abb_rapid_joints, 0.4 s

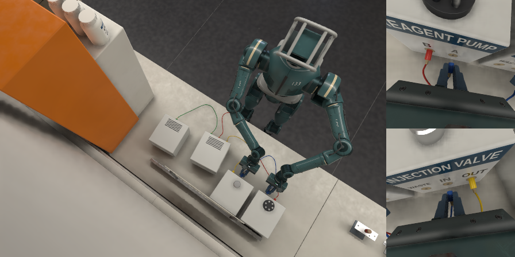R joints 69 -7 -86 53 -145 70 73, 616 69 53, 57 -4 -82, -7 -100 0, 13. L joints 91 41 -120 83 -121 37 62, 625 250 55, 57 -4 -82, -7 -100 0, 13. Torso joints 503. Base. Camera 905 -19 1711, -22 -19 -96, -52 85 -5
T_ROB_R: MoveAbsJ [68.7,-6.7,-85.8,53.4,-144.6,69.6,72.9], vmax, fine, tool0;
T_ROB_R: g_MoveTo 12.6;
T_ROB_L: MoveAbsJ [90.5,40.6,-119.8,83.4,-121.1,37.4,61.6], vmax, fine, tool0;
T_ROB_L: g_MoveTo 12.6;
Set_torso [503.1];
Set_base [0.0,0.0,0.0];

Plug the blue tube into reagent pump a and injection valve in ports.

T_ROB_R: MoveAbsJ [69.1,-8.2,-85.3,49.0,-143.8,67.5,70.6], vmax, fine, tool0;
T_ROB_R: g_MoveTo 0.0;
T_ROB_L: MoveAbsJ [90.2,38.9,-119.9,80.1,-119.2,35.8,59.9], vmax, fine, tool0;
T_ROB_L: g_MoveTo 0.0;
Set_base [0.0,-0.1,0.0];
